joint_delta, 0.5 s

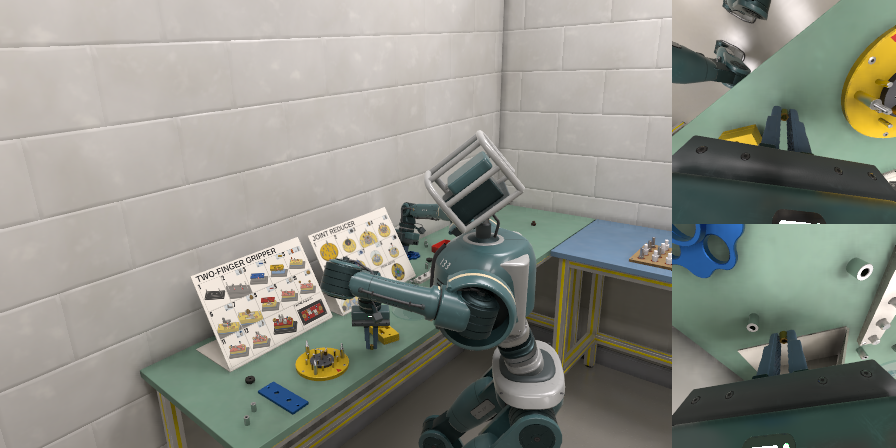R joints 90 85 -106 44 -59 84 76, 338 -688 36, 16 29 -94, -86 52 1, 11. L joints 105 4 -114 105 99 -65 18, 343 -41 25, 1 1 -100, 98 19 1, 10. Torso joints 315. Base. Camera 63 1309 861, 25 -92 -31, -97 -24 -6

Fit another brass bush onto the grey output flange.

R634569610613337660578489 L560538559518569443461490 T501 B500500500
